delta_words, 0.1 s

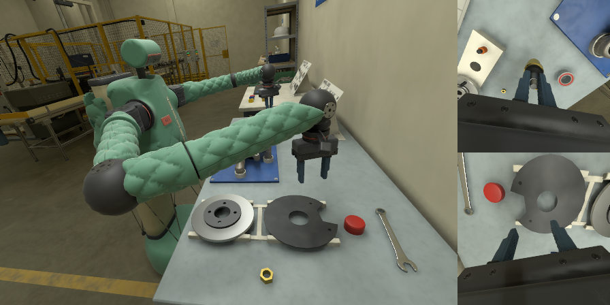R 204 370 511, 1 100 -1, -99 0 -13, 60. L 205 364 1247, 0 100 0, -96 0 -29, 15. Base. Camera 535, -6 45 89, 99 12 0

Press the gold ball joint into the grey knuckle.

R right 0 L left 29 near 25 tipaway 0 close 15 B500500500
